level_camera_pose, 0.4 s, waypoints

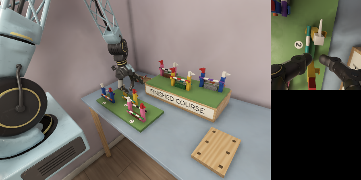R -95 428 768, 6 99 9, 67 -11 73, 12, tips 0 -19 175, 30 105 172, 0 16 177, -30 102 173. Base. Camera 544, -6 50 87, 99 12 0
R476607442506599509567489573012t500500500i500500500m500500500r500500500 B500500500

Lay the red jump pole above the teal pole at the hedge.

R491604463501600508526492596015t500499501i500520484m500502501r500522485
